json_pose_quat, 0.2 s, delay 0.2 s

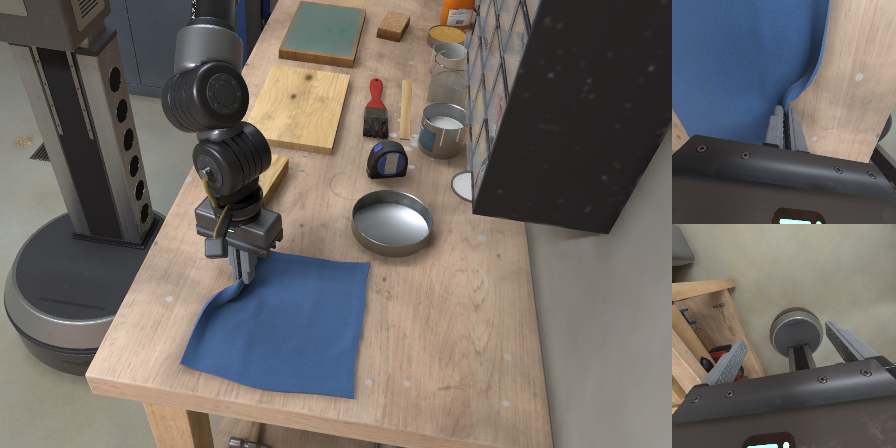R 512 12 1083, 0 0 -100, 0 -100 0, 110. L 518 600 921, 3 3 -100, -26 -96 -4, 5. Camera 1058 769 1582, -71 -5 -70, -14 99 7
{"right": {"position": [0.512, 0.012, 1.083], "rotation": [0.000, -1.000, 0.000, 0.000], "gripper": 0.110}, "left": {"position": [0.518, 0.600, 0.921], "rotation": [0.019, -0.991, 0.133, -0.011], "gripper": 0.005}}

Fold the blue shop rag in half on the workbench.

{"right": {"position": [0.513, 0.013, 1.083]}, "left": {"position": [0.518, 0.688, 0.923], "rotation": [0.062, -0.993, 0.095, -0.042], "gripper": 0.006}}
